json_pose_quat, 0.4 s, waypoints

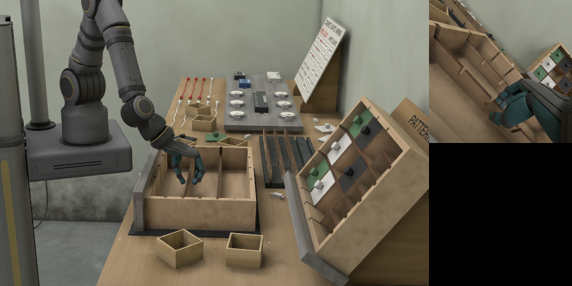R 274 -325 49, 8 -2 -100, 95 -31 8, 17, tips 12 25 104, 18 54 106, 4 54 105. Base. Camera -85 -1601 593, 30 90 -32, 95 -31 1
{"arm": {"position": [0.274, -0.325, 0.049], "rotation": [0.031, 0.810, 0.585, 0.027], "gripper": 0.017, "thumb": [0.012, 0.025, 0.104], "index": [0.018, 0.054, 0.106], "middle": [0.004, 0.054, 0.105]}, "base": [0.000, 0.000, 0.000]}

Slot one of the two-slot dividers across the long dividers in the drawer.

{"arm": {"position": [0.275, -0.326, 0.076], "thumb": [0.012, 0.024, 0.104]}}
